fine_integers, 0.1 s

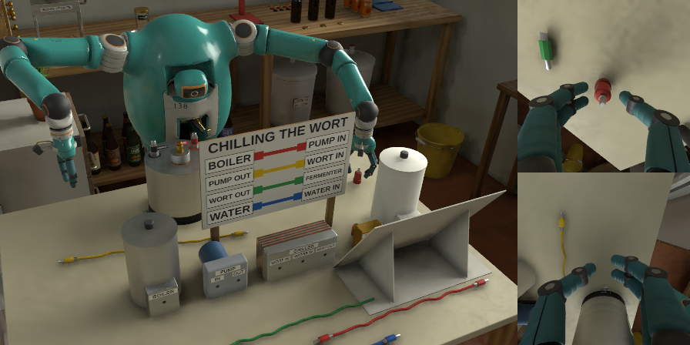R 391 -453 973, 0 0 -100, -100 -9 0, 21, tips 0 -20 146, 12 19 147, -12 18 146. L 481 491 827, 0 0 -100, -65 -76 0, 44, tips 0 31 145, 12 -30 147, -12 -30 147. Base. Camera 1815 -509 1877, -76 35 -55, 40 91 2
39141,-45340,97334,-23194,21161,46,2110,0,-1986,14551,1152,1853,14696,-1151,1815,14623,48068,49129,82688,-29485,10813,-9,4383,0,3111,14532,1152,-2981,14661,-1151,-2984,14652,0,0,0

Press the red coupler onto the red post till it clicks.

39133,-45349,97351,-23192,21159,39,2120,0,-2006,14549,1152,1863,14691,-1151,1825,14618,48070,49129,81388,-29479,10809,-34,4353,0,3076,14526,1152,-3033,14651,-1151,-2993,14645,-5,4,0
